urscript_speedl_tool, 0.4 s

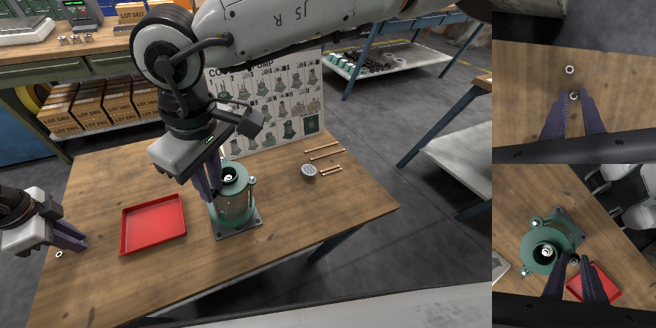R -70 328 202, 0 100 0, -52 0 -86, 22. L -430 499 152, 0 100 0, -57 0 82, 22. Base. Head -7 50. Camera 513, 0 77 64, 100 0 0

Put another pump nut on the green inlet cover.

speedl(in_tool([0.000, 0.000, 0.001, 0.00, 0.00, 0.00]), a=5) # right
rq_move(232) # right
speedl(in_tool([0.000, 0.000, 0.000, 0.00, 0.00, 0.00]), a=5) # left
rq_move(232) # left
set_base([0.000, 0.000, 0.000])
set_head([0.00, 0.00])
